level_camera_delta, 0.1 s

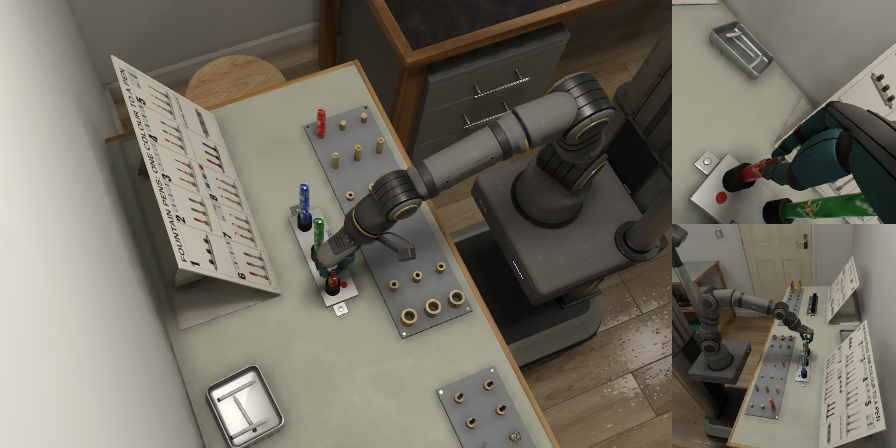R 34 1197 479, 0 100 0, -93 0 -38, 0, tips 13 30 105, 13 49 106, 6 37 56. Base. Camera 2148, 3 90 43, 100 -3 0

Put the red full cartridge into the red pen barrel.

R500500500500500500506t500494500i500505500m500500501
